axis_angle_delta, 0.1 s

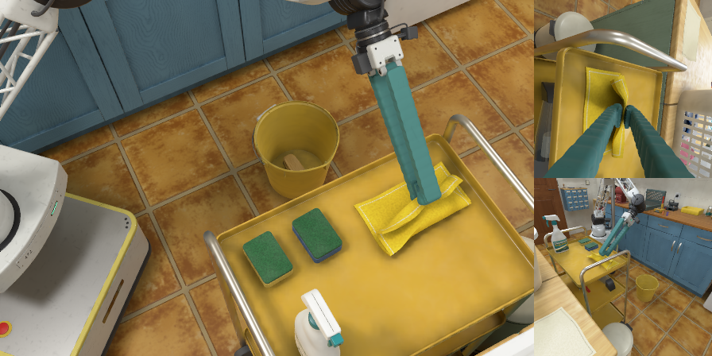R 1089 253 871, 52 -53 -67, 46 -49 75, 4. Camera 1022 -369 1963, -19 45 -87, 95 32 -5

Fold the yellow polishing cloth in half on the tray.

position: -1.2 1.4 -1.3; rotation: -0.78 -0.63 -0.08 7.0; gripper: 0.6
